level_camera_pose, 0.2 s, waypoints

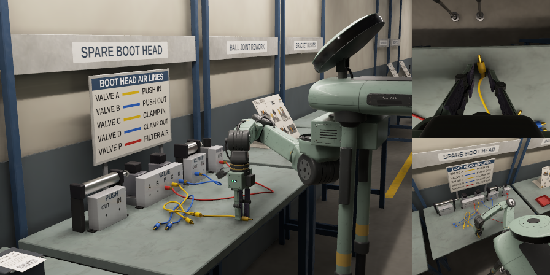R 104 552 1621, 1 100 -1, -49 0 -87, 29. Base. Camera 576, 0 18 98, 100 2 0
R526638655501600499451500413029 B500500500

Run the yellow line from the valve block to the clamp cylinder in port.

R526639655501600499451500413029
